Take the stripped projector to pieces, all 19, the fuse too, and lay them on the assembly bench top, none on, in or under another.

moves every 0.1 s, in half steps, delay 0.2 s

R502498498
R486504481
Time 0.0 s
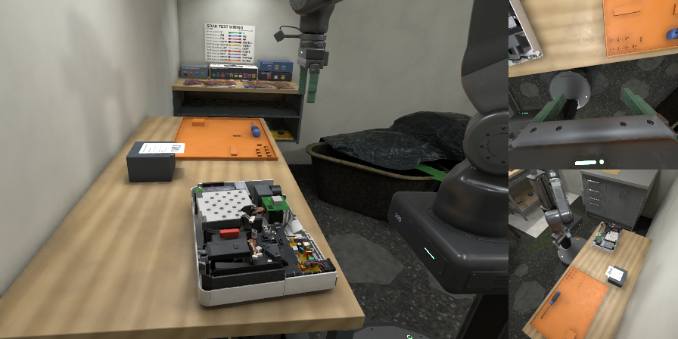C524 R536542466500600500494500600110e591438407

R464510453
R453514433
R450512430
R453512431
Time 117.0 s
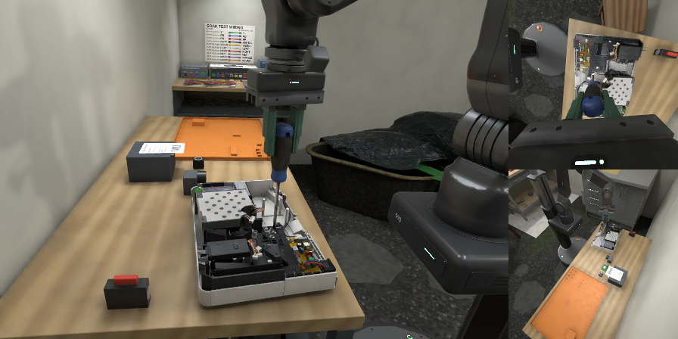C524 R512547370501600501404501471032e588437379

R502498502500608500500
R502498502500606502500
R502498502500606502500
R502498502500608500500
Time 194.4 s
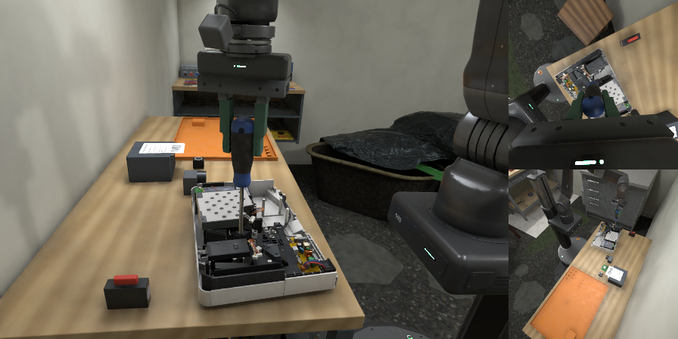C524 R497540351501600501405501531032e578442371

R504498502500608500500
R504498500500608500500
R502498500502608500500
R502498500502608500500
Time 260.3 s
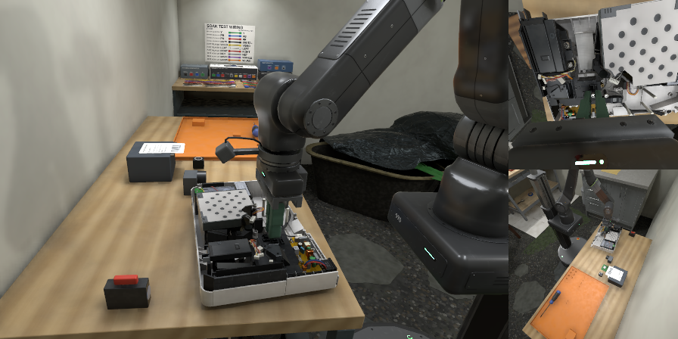C524 R511582363500600500477500597008e565449367

R502466500
R502450504
R501446514
R495452542500502496500
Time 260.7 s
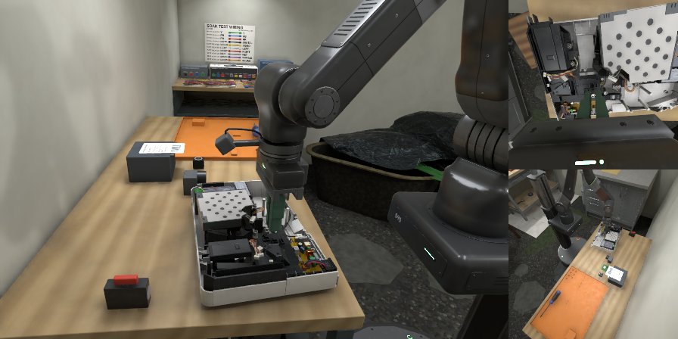C524 R511578363500600500477500597008e567447368

R491464569501504492500
R489482587503506486500
R487494595503506482500
R487502597504506480500
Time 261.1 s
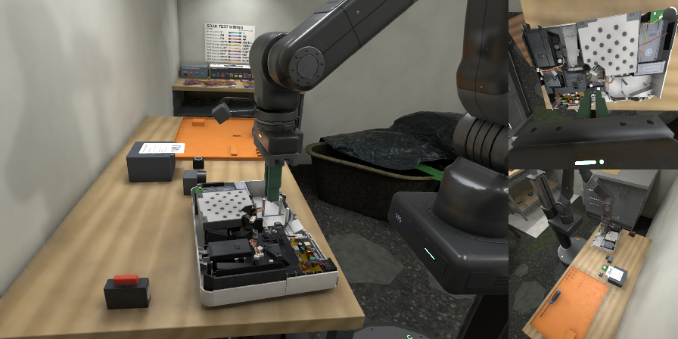C524 R509568374504600500479500598008e572444374

R489504597504506480500
R487504597504506480500
R485502595504506480500
R483504594502506480500
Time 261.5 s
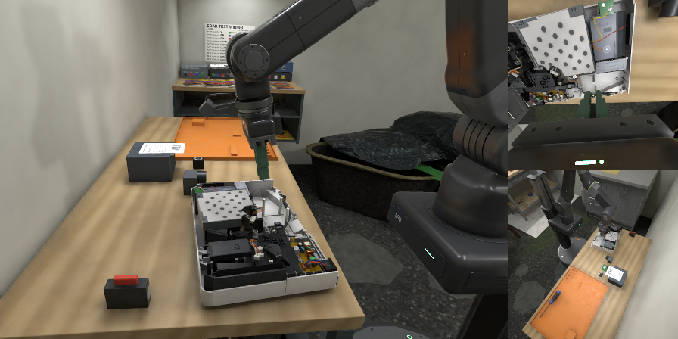C524 R506569395519598502484501599008e563448383

R481504594502506480500
R481506592504506480500
R481510590505506482500
R479514592505506482500
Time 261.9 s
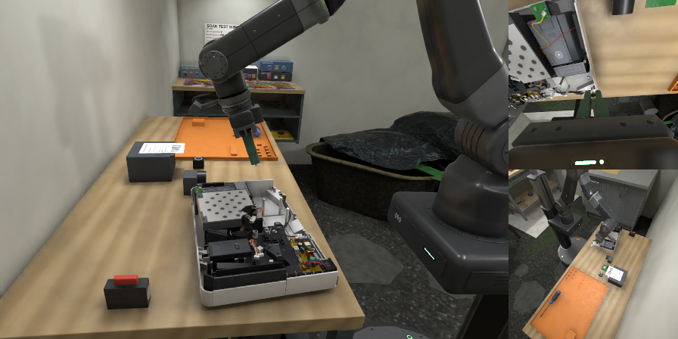C524 R501570416535594502489502599008e552455392

R481520588505506482500
R487540563503506486500
R493556537
R499558516502500498500
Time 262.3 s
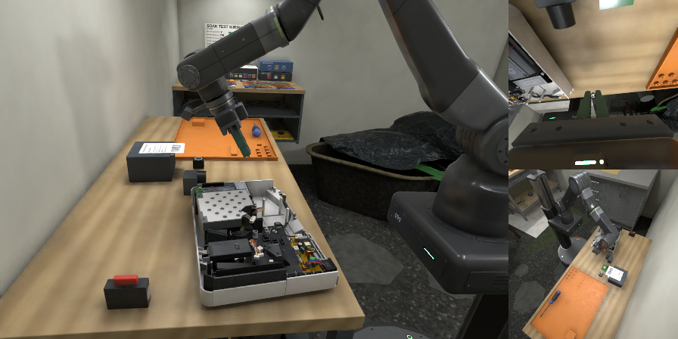C524 R497574435548588503494500600008e540467403

R504552504
R504544498
R502534496
R502520496
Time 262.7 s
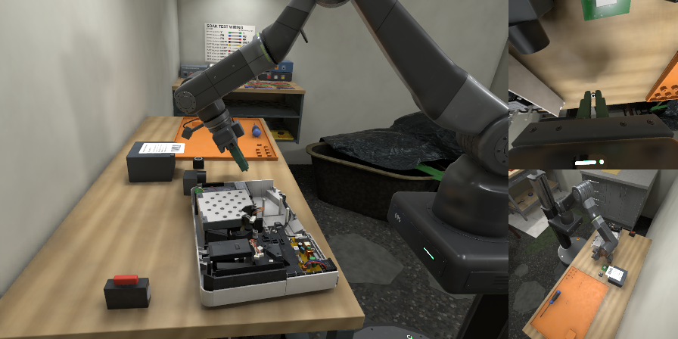C524 R496585438550587503494500600008e532476407

hold
hold
hold
R502498500
hold
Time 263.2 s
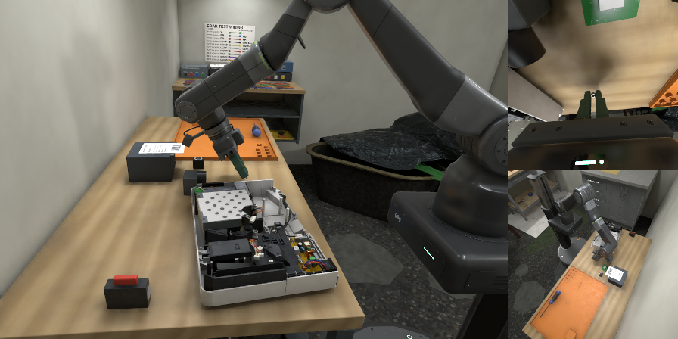C524 R496590438550587503494500600008e531479407

R502504500
R502512498
R502516498
R502514498
R502510500
R502506500
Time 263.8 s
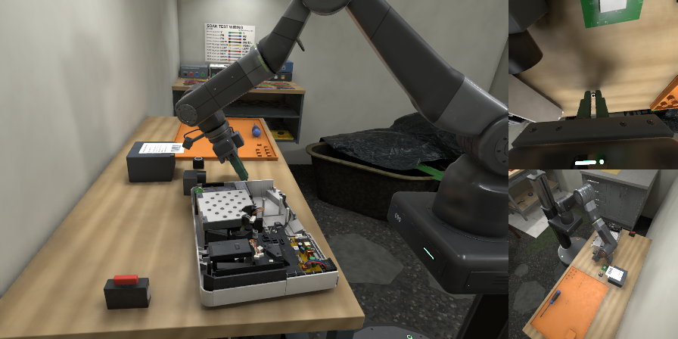C524 R496593438550587503494500600008e530480407

R502506498
R502508498
R504508498
hold
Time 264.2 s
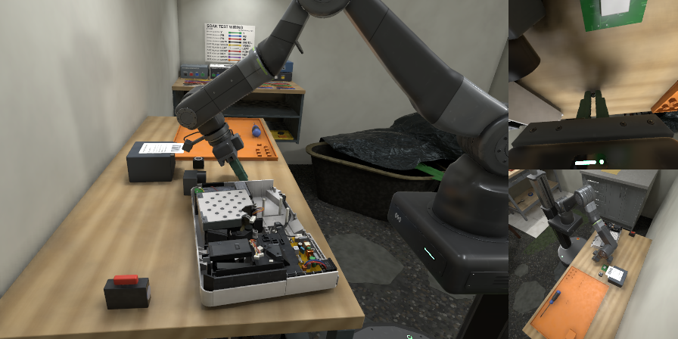C524 R496594438550587503494500600008e529481407

hold
R504504500
R504502500500500500505
hold
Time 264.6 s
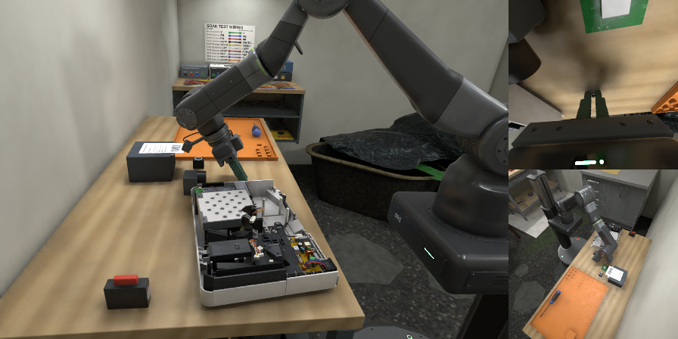C524 R496594438550587503494500600008e529481407

hold
hold
hold
hold
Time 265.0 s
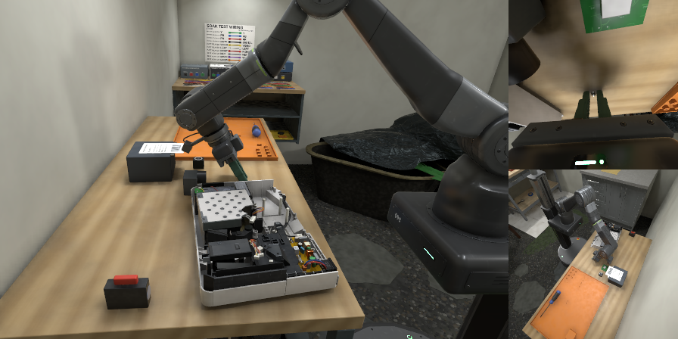C524 R496595438550587503494500600013e529482407

R502498498
hold
R502498496
hold
hold
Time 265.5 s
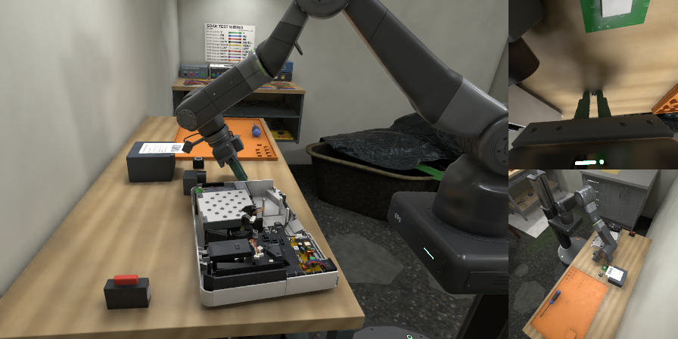C524 R496595438550587503494500600013e529481407

R502498498
hold
hold
hold
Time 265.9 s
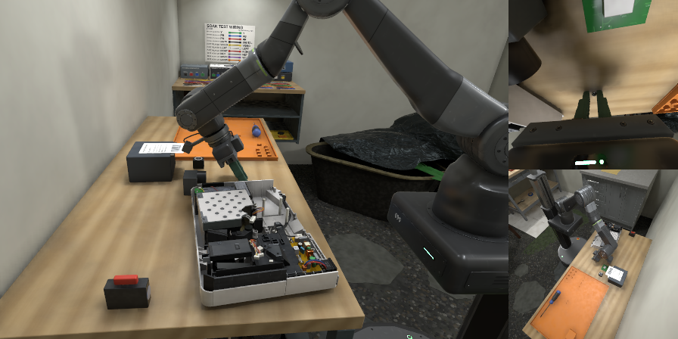C524 R496595438550587503494500600013e529481407

hold
R500478498
R498458498
R496446498498494502500
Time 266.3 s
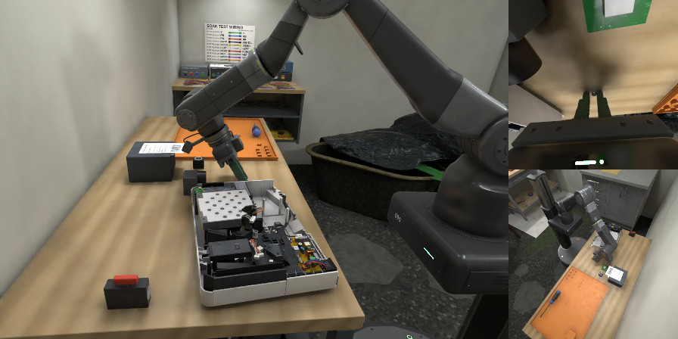C524 R496594438550587503494500600013e529481407

R496442496496488502500
R494436496494478504500
R492436495492470507505
R493444485490468507500
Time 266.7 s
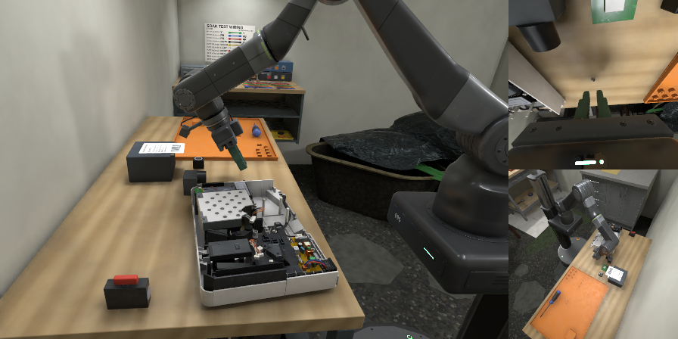C524 R495582437548588505488502599013e533475405

R494452472490468507500
R495464460490468507500
R498474450490468507500
R498486446490468507500
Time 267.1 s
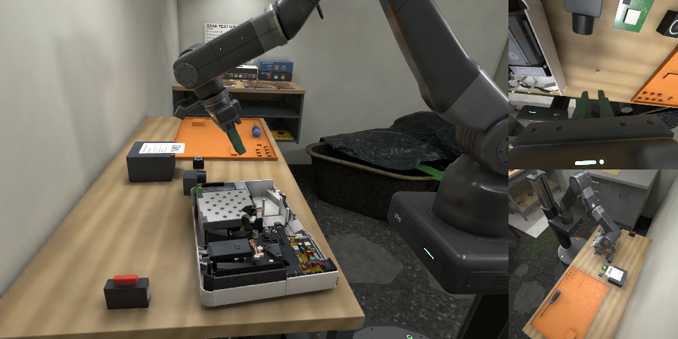C524 R493571433542590509464507593018e539467401

R500492446492468507500
R500494444493468509500
R499496440491468509500
R499496438490468507500
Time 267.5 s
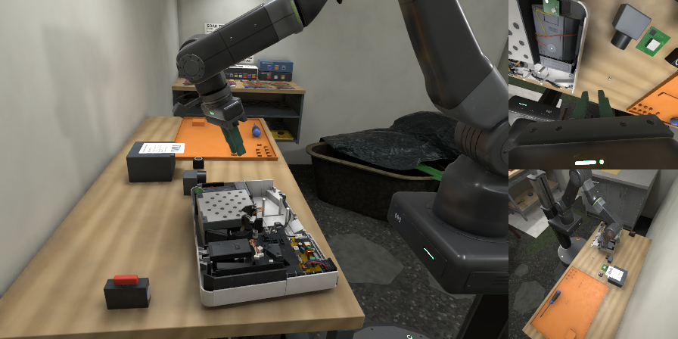C524 R492568423535593513444510582018e545461394

R497498438490466507500
R499496438490466507500
R501496440490468507500
R501494442490468507500
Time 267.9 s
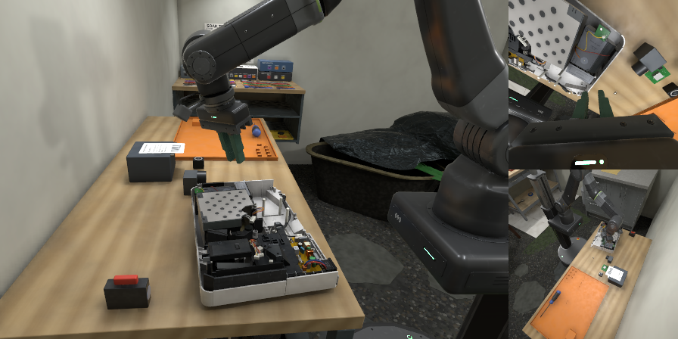C524 R492568408526596514422512562018e549457387

R499494442490468507500
R499494442490468507500
R499492442491468509500
R499494440491468509500
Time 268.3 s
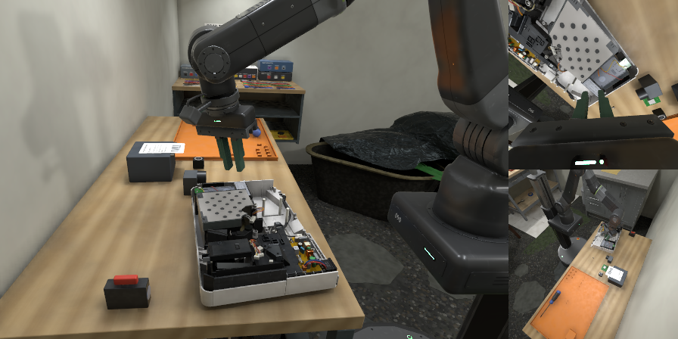C524 R492567396519597513410511543018e554454381

R499498440490468507500
R497498440490468507500
R499496440490468507500
R501494440490468507500
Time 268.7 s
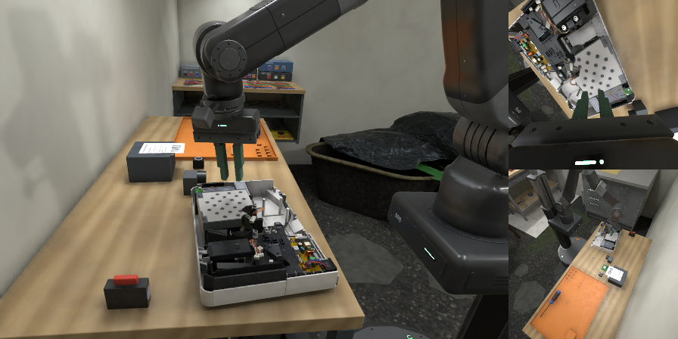C524 R491566381509599509402508516018e558451376

R501494438489468507500
R501494440489468507500
R501496440490468507500
R501500434494478504500
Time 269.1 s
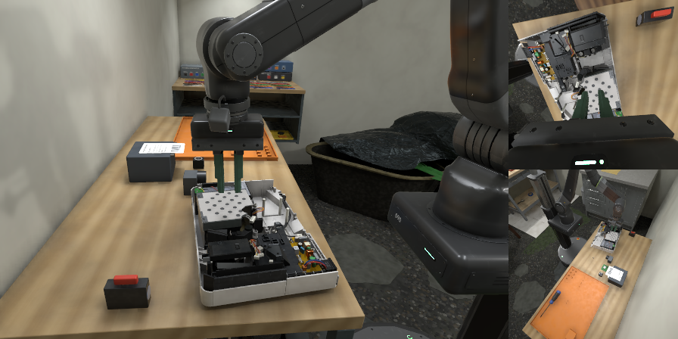C524 R491565368503600503400503491018e562450372

R501506434496490502500
R502524452
R502540474
R501542488
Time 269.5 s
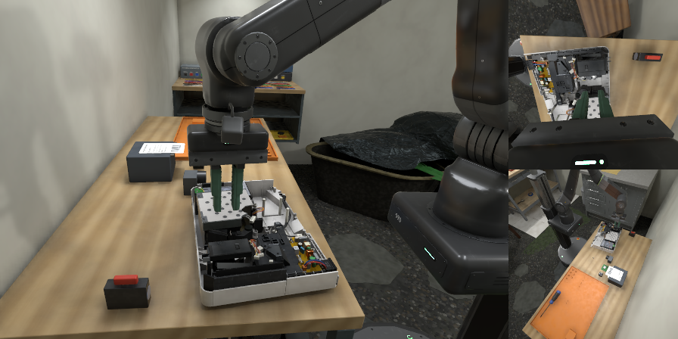C524 R491566354500600500403500477018e563450367

R502534496
R502518500
R502504502
hold
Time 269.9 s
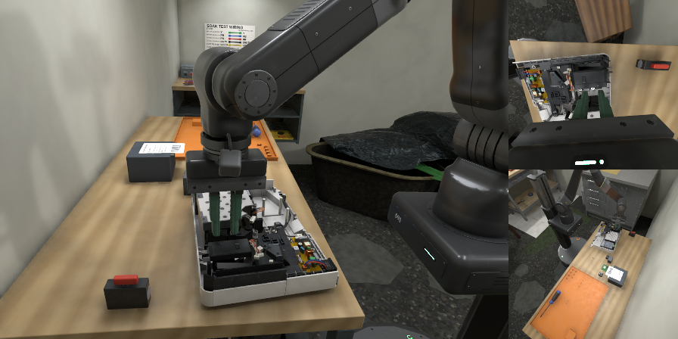C524 R491575351500600500403500477018e559454363

hold
hold
hold
R502498504
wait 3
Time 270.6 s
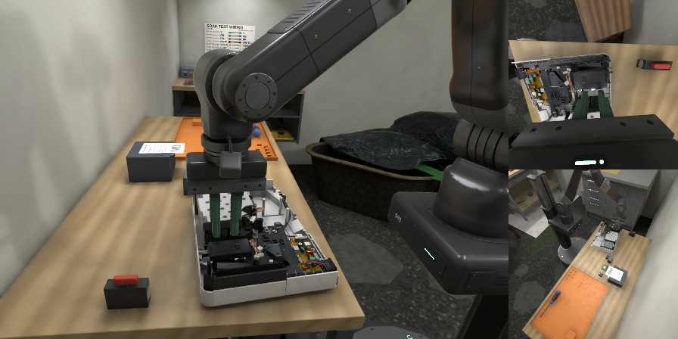C524 R491575351500600499403500477018e558454363

R502508502
R502516500
R502518498
R502516498
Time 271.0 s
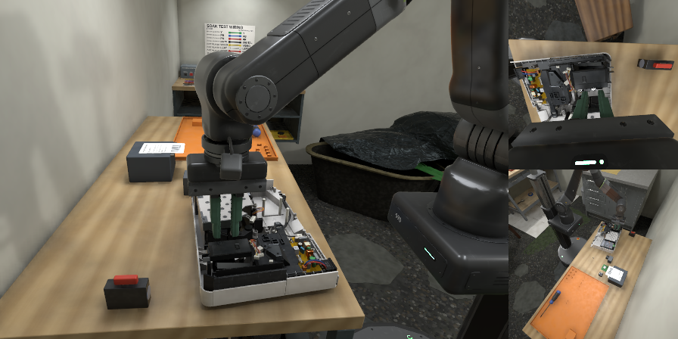C524 R491576352500600499403500477018e558454363

R502512500
R502506502
R502504500
R502506500
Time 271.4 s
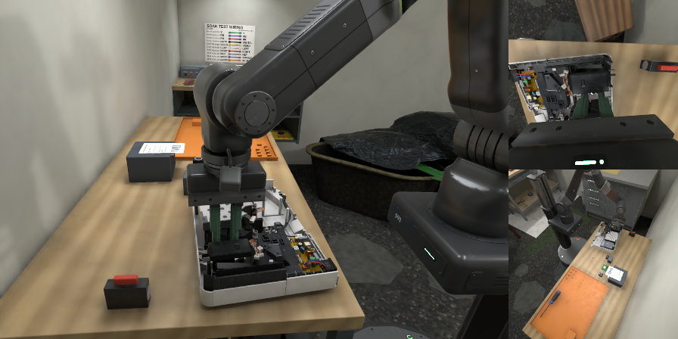C524 R491579351500600499403500477018e556456362

hold
hold
R504494500
R504484500
R504470500
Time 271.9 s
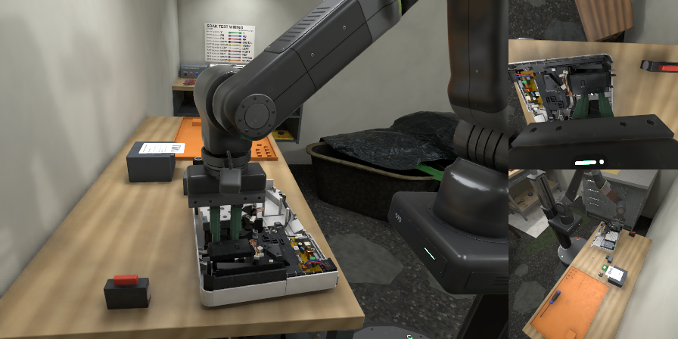C524 R491580351500600500403500477018e556456362

R504464498500506500506
R506474496500536500500
R508488493500566500513
R511496491500580500500
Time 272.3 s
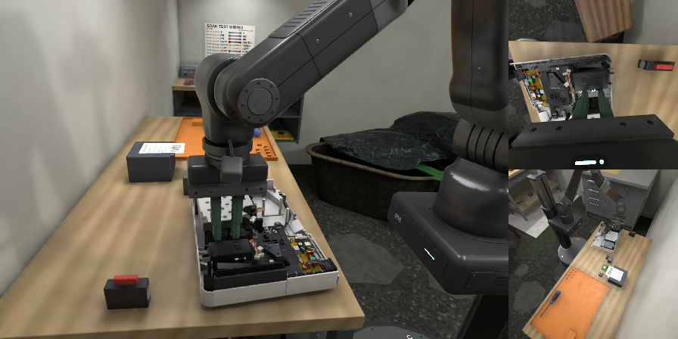C524 R491575351500600500402500479018e559454363

R511496489500582500519
R511496491500582500500
R511498491500582500507
R511500489500582500500
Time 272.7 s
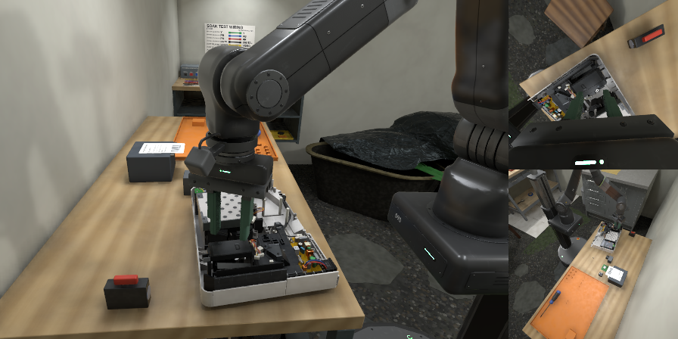C524 R493573349500600500406500534037e561453362

R511500489500582500506
R511502489500582500500
R509502489500576500500
R506502494498548500500
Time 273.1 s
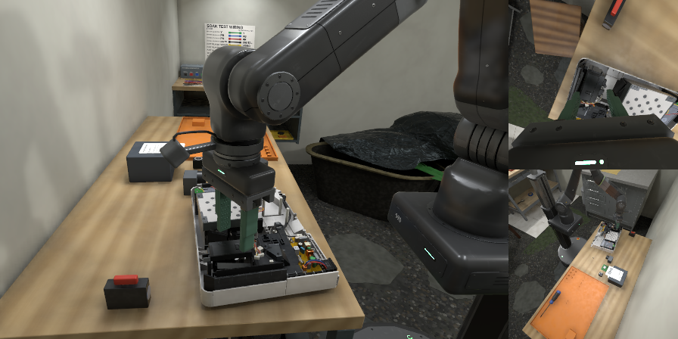C524 R495574346500600501444499583050e562452361

hold
R502498502500502500500
hold
hold
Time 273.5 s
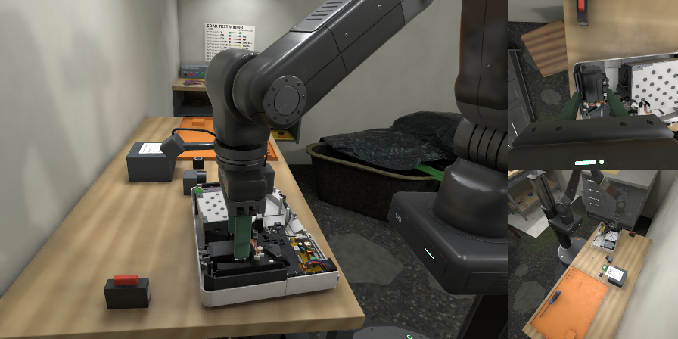C524 R496574345500600500477500597050e562452360

R500506502
R500512504
R500514504
R500512504500498500503
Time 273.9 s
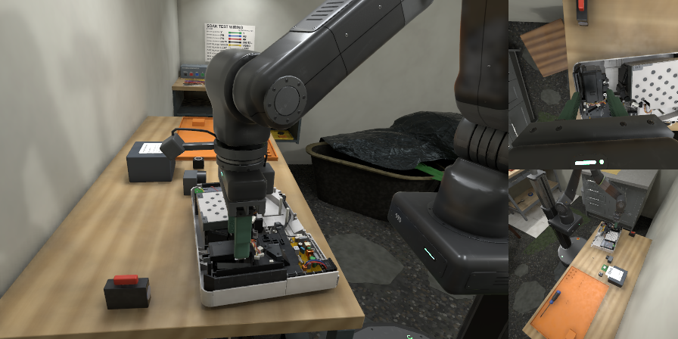C524 R496575345500600500477500597050e562453360

R500510502
R502506502500500502496
R502504502500500502497
R502504502
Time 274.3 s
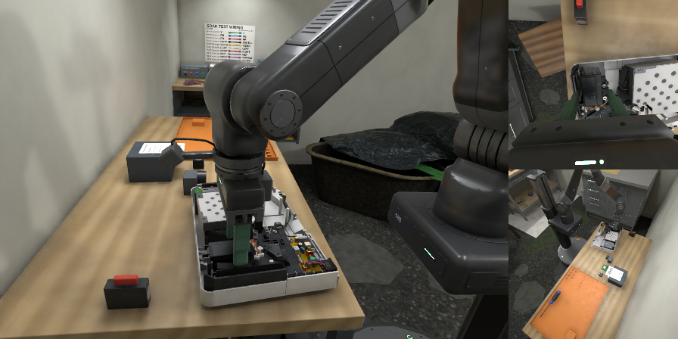C524 R495578345500600501476500597053e560454360

hold
hold
R502498504500502500496
R502498502
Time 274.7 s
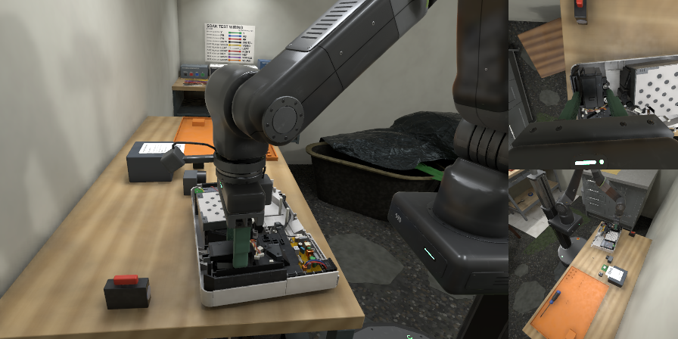C524 R496579345500600500476500597050e560454359

R502498502500500500500
R502500502500500500506
R500500504500500500514
hold
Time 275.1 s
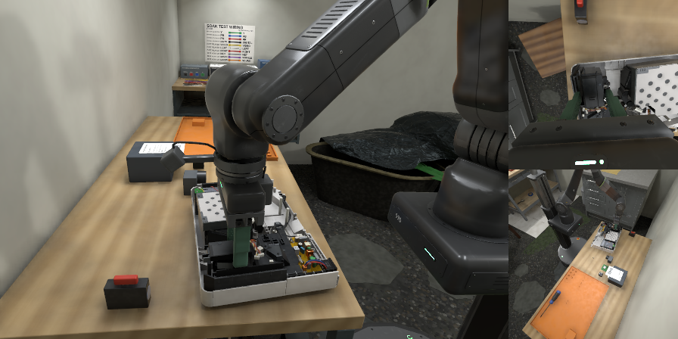C524 R496579345500600500477500597046e560454359

hold
R502498502500500500497
hold
hold
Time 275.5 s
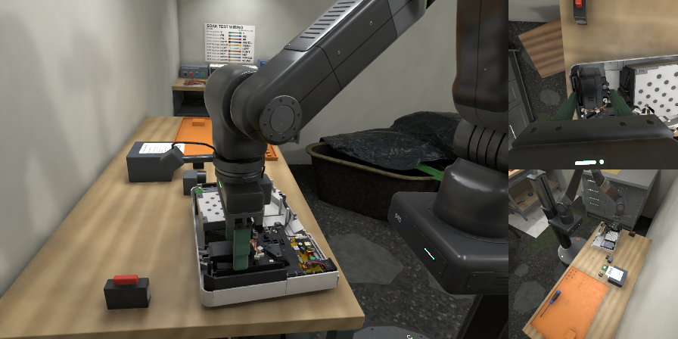C524 R495579345500600500477500597060e559455359

hold
R502498500500500500497
hold
R502500502500500500497
hold
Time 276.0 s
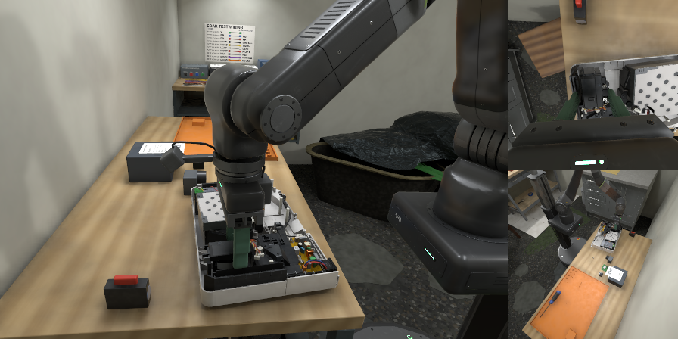C524 R495579345500600500477500597054e559454359

R502498502500500500460
R502498500500500500460
R502500502500500500490
R502500502500500500490
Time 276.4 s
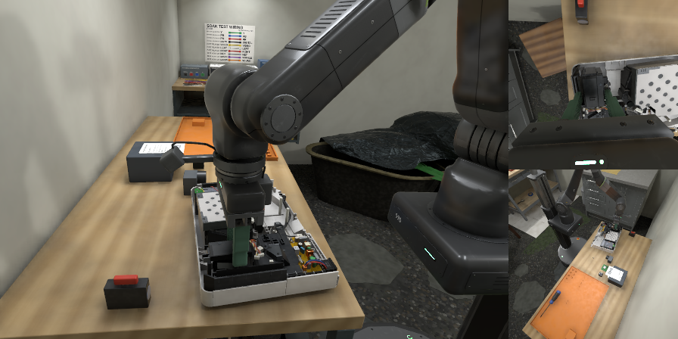C524 R496579345500600500476500597036e560454359

R502500502500500500490
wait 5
R502498504
R502496502
R502494502
hold
hold
hold
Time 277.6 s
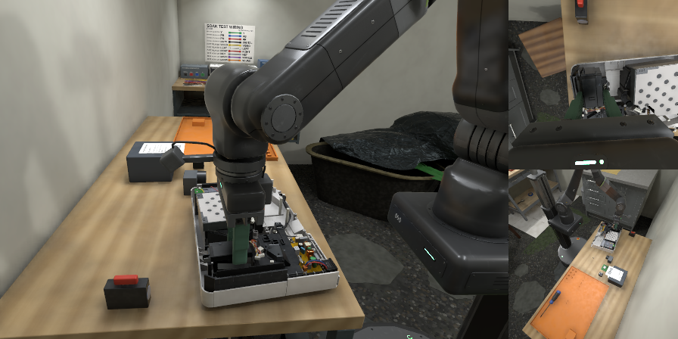C524 R496578345500600500476500597036e560454359

R502496502
R502492502
R502490502
R502490502
hold
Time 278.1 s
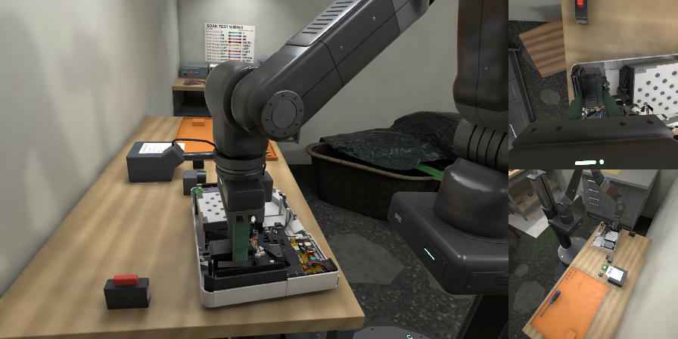C524 R496577345500600500476500597036e560454360

hold
R500498500
hold
hold
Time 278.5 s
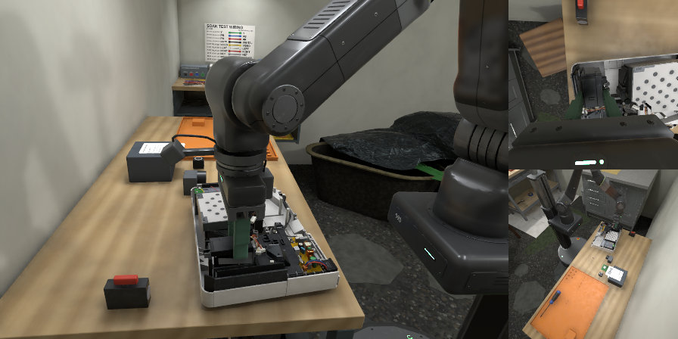C524 R496576345500600500476500597036e561453360

hold
R500498500
R498498500
R498498500
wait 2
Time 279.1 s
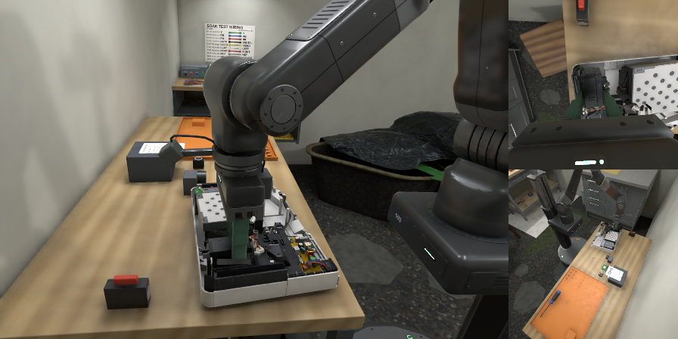C524 R495576344500600500476500597036e561454360

hold
R502500502
R502502502
R502504502
R502504502
R502502502
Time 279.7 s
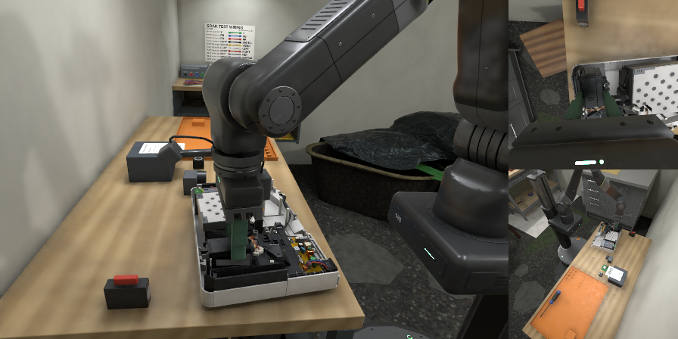C524 R495577345500600500476500597036e560454360

R502502502
hold
hold
hold
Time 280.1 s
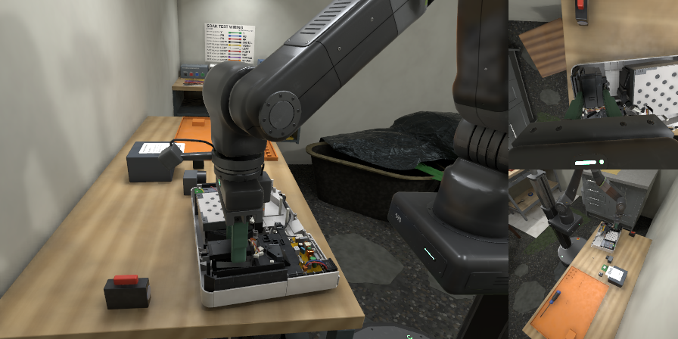C524 R495578345500600500476500597036e560454359

R498498500
hold
hold
R500498500
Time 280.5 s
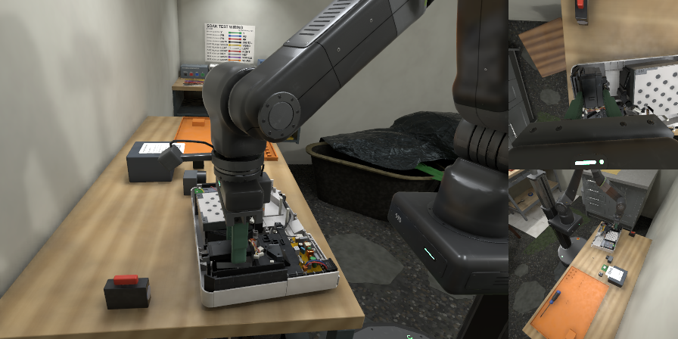C524 R495578345501600500476500597036e559455359

hold
hold
hold
R500500500
